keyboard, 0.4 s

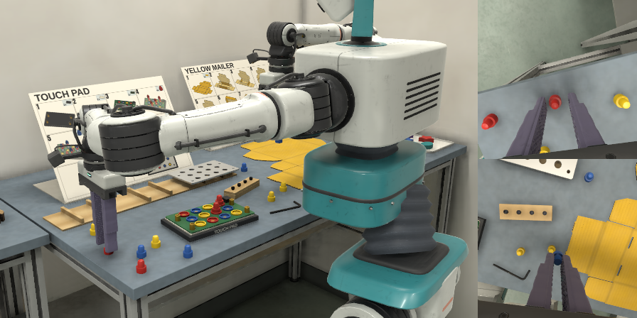R 109 378 1412, 0 100 0, 63 0 77, 12. L -274 508 1030, 0 100 0, -61 0 80, 34. Base. Camera 1354, 0 30 95, 100 0 0

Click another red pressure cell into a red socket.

R> x12 L> x34
